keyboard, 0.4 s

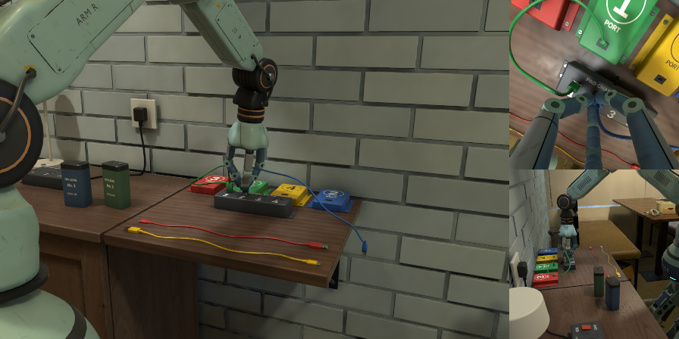R -22 296 977, -9 99 8, 92 12 -37, 4, tips 0 -9 146, 10 4 147, -10 4 147. Base. Camera 1159, 0 26 97, 100 -1 0

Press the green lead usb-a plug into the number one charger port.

> x4
